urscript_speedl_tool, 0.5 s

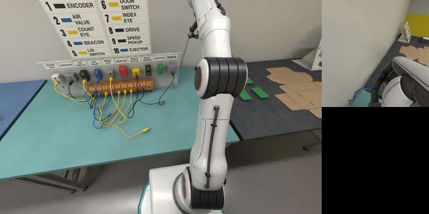R 214 271 820, -23 86 45, 94 7 34, 0, tips 25 51 154, 26 81 157, 10 64 88, -14 61 79, -31 59 72. Base. Head -8 49. Camera 1410, 0 75 66, 100 0 0

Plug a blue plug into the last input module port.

speedl(in_tool([0.003, -0.001, -0.003, 0.00, 0.00, 0.00]), a=5)
rq_move(255)
set_thumb([0.000, 0.000, 0.000])
set_index([0.000, 0.000, 0.000])
set_middle([0.000, 0.000, 0.000])
set_ring([0.000, 0.000, 0.000])
set_little([0.000, 0.000, 0.000])
set_base([0.000, 0.000, 0.000])
set_head([0.00, 0.00])
